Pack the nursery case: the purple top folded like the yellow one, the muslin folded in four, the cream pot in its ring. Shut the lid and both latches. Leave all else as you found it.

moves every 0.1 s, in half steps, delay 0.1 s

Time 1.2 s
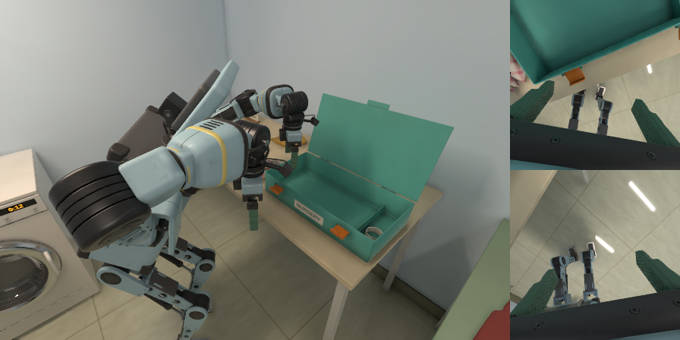C533 R495614377501600500505500400110e446555317 L530622456499600500506500400110e491587519

hold
B500501501
B499503503
B498507506
B497511510
B496514513
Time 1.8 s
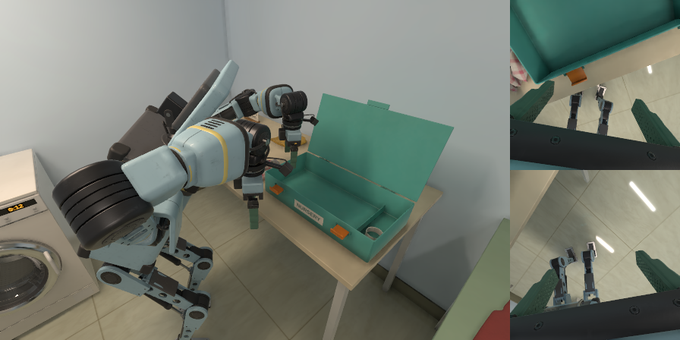C533 R496614380501600500506500400110e447555321 L529622459499600500507501400110e489587523

B495517516
B495520518
B494523521
B493525524
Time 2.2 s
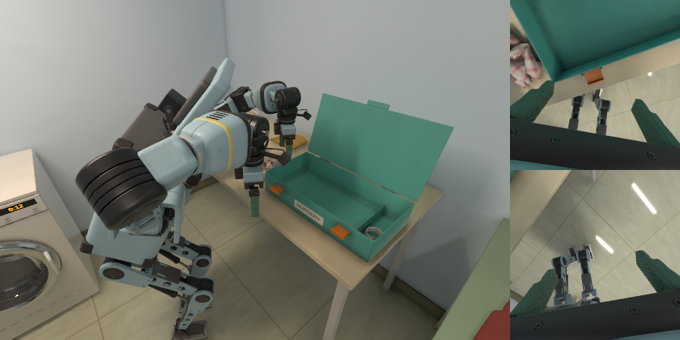C533 R495614392501600500511500401110e450555332 L525622473499600500512500401110e481587536

B492528526
B491530528
B490532530
B490534532
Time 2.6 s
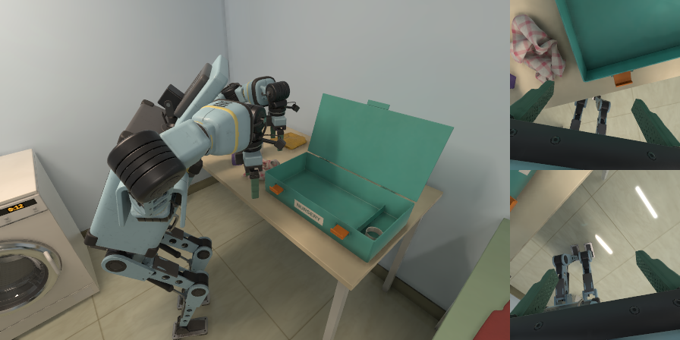C533 R493614416501600500521500402110e454555349 L515622499499600500521500402110e466587555

B490535533
B489536534
B489537535
B489538535
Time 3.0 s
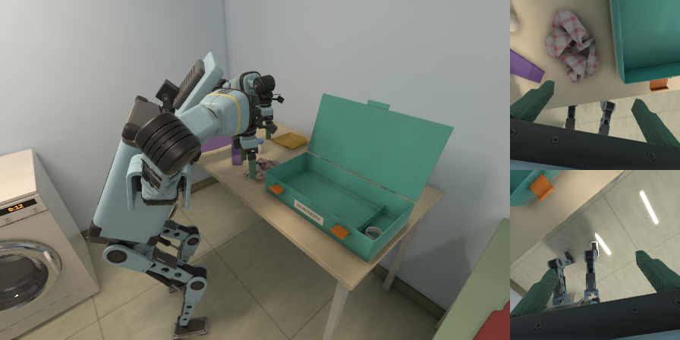C533 R489614438501600500529500404110e456555371 L503622523499600500530500405110e447587577

B489538535
B488538536
B488538536
B489537534
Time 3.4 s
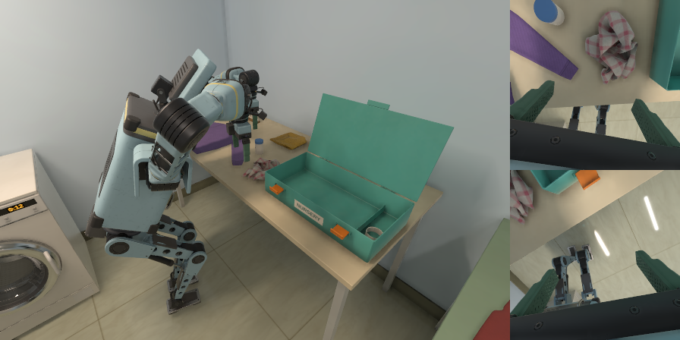C533 R480614467501600500541500409110e456555394 L484622553499600500542500409110e424587598

B490536533
B490535533
B490533531
B491531529
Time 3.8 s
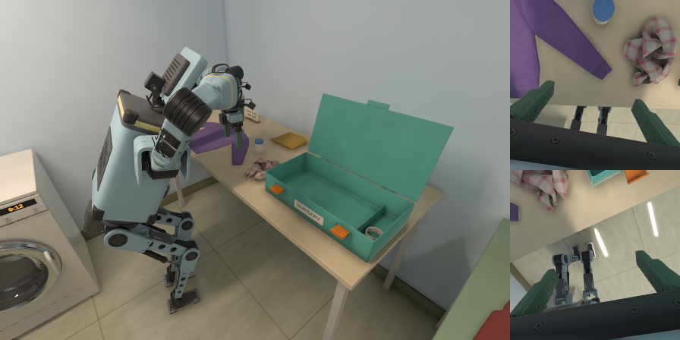C533 R472614488501600500549500413110e454555415 L468622574499600500550500413110e402587614

B491530527
B492527526
B493524523
B494522520
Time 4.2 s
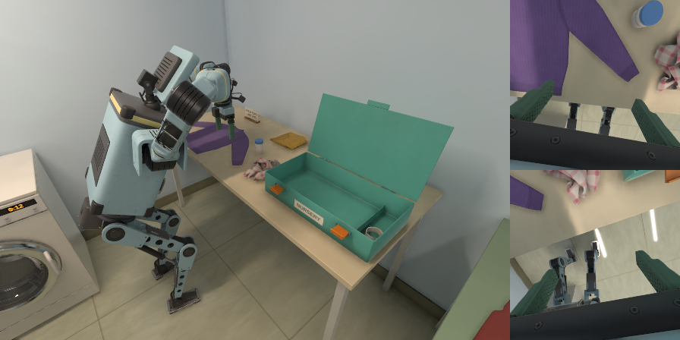C533 R462614506501600500556500417110e451555431 L451622591500600500557500418110e383587626

B495519517
B496516515
B497512512
B497509509
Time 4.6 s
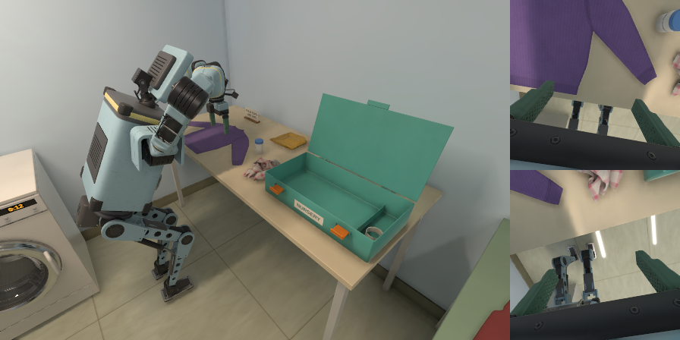C533 R456614516501600500560500420110e448555440 L440622601500600500561500421110e372587632

B498506505
hold
hold
hold
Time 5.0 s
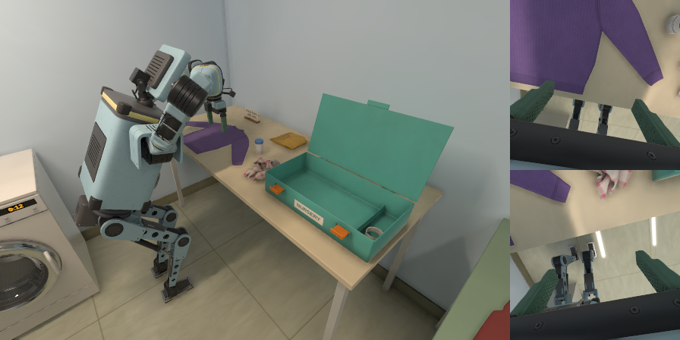C533 R454614519501600501561500421110e447555442 L437622603499600500562500421110e369587633

B500501500
B502505500
B505509500
B507514500
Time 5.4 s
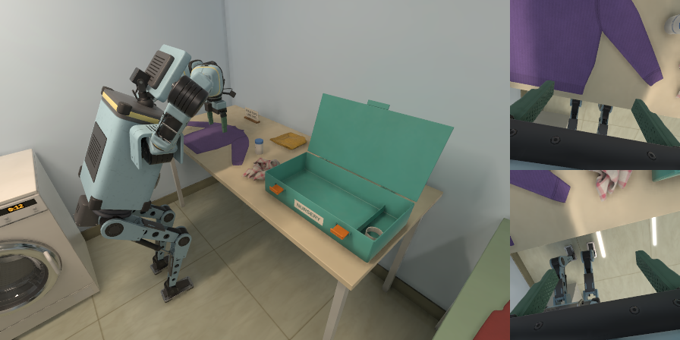C533 R454614520501600501561500421110e447555444 L437622605499600500562500421110e369587635

B509519501
B511524500
B514527500
B515530500
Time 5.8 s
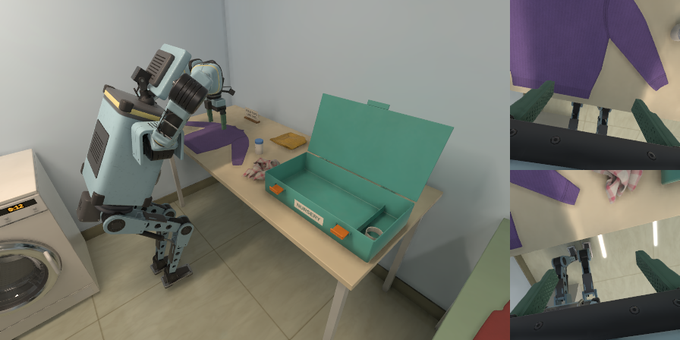C533 R452614529501600501561500421110e445555455 L435622614499600500562500421110e367587646

B516532500
B517534500
B518536501
B518537501
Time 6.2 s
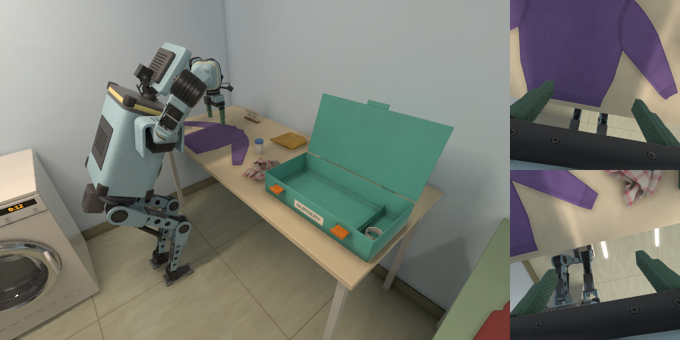C533 R449614546501600501561500421110e442555471 L432622630499600500562500421110e363587662

B518536500
B518535500
B517533500
B515531500
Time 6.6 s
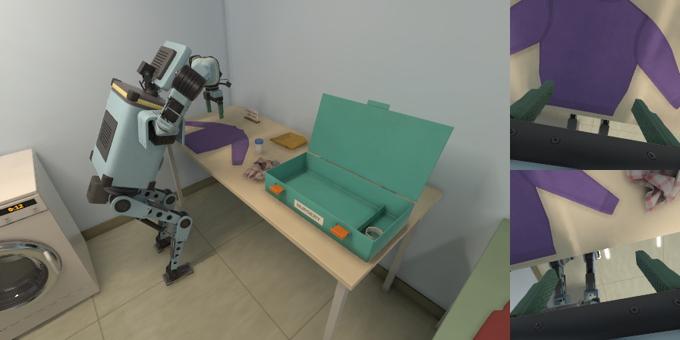C533 R445614565501600501561500421110e438555488 L428622650499600500562500421110e360587679

B514528500
B512525500
B510520500
B508516500
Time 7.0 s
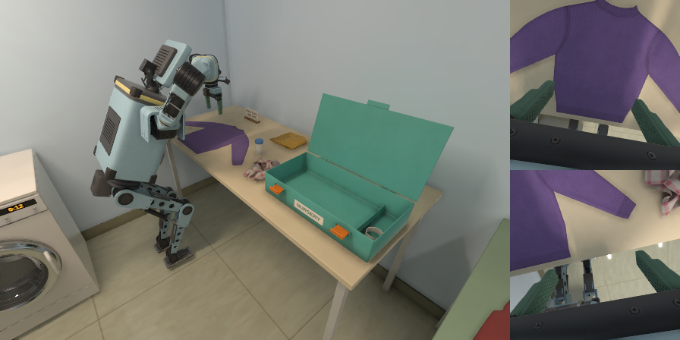C533 R442614578501600500561500421110e436555501 L425622662499600500562500421110e357587691

B506512500
B503507500
hold
hold
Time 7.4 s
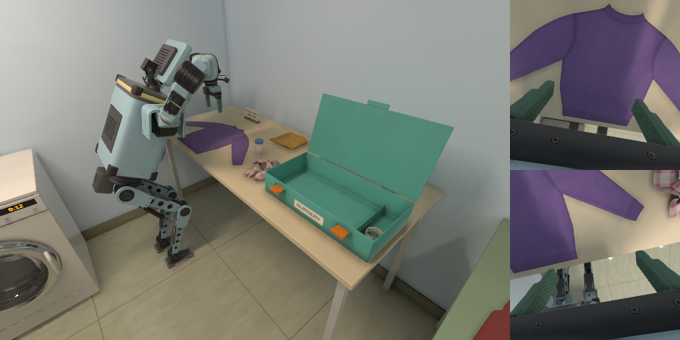C533 R441614582501600500561500421110e435555504 L424622666499600500562500421110e356587695

hold
hold
hold
R538512511501500498500e532522508 L486494491497500503500
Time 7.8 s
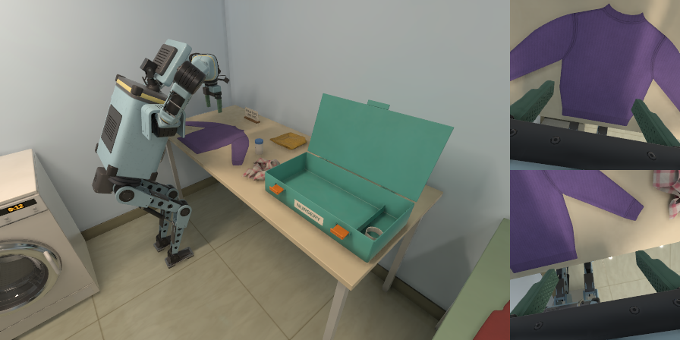C533 R441614581501600501561500421110e435555504 L424622666499600500562500421110e356587695

R576524521503500497500e547532518 L475486480495500506500e490484499
R592530524503500497500e539526525 L474484478494500508500e486474498
R589528525504500495500 L473484480494500508500e490478497
R588526526504500495500 L471482479494500508500
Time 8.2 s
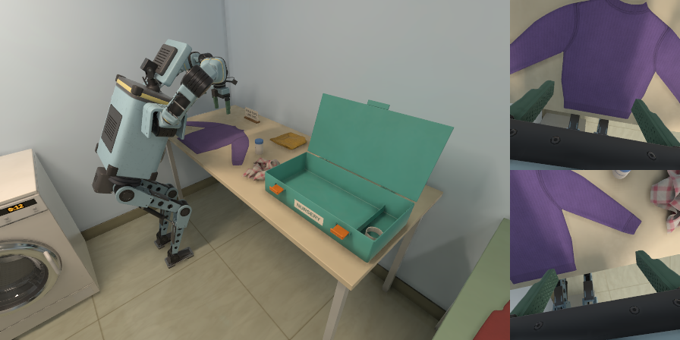C533 R459619586503600503561500421110e444561509 L419619661494600496562500421110e354583695

R588528526502500494500e535526529 L471484479492500509500
R590528526502500494500e541536529 L471484479492500509500
R592528524504500495500e534532531 L472484477494500508500
R589528525504500495500e526524535 L472484477494500508500
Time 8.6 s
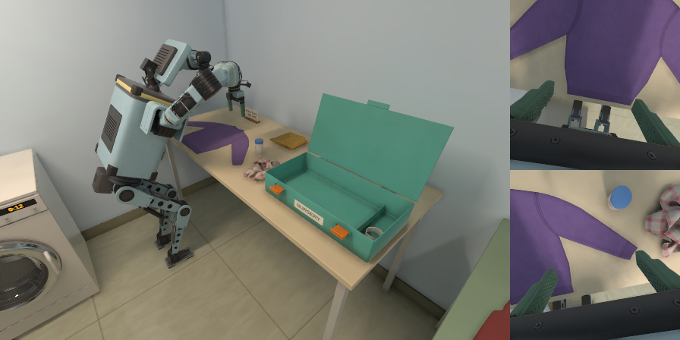C533 R476624591505600504561500421110e452567516 L413615657489599491562500421110e352581695

R588528526504500495500 L471484479494500508500
R589526527504500495500e531532538 L473484480494500508500
R590526526504500493500e532540540 L473484480494502508500
R589528525 L471484479494500511500
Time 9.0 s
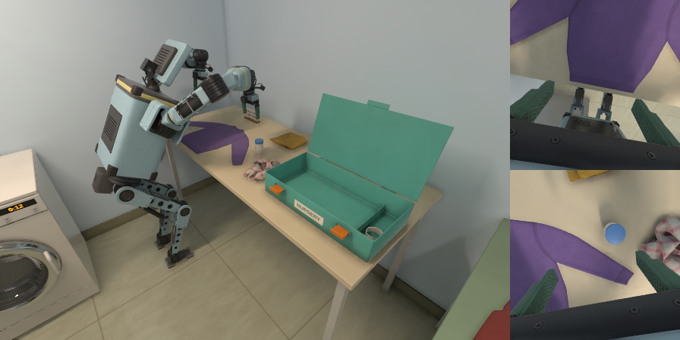C533 R496630596508599507561500421110e458574525 L407612652484598487562500421110e351580695

R588526526504500495500e526540550 L471484479494500511500
R589524527505500494500e526546550 L472482477494500508500
R585526523e519544555 L474484478494500508500
R561520517502500494500 L480490486
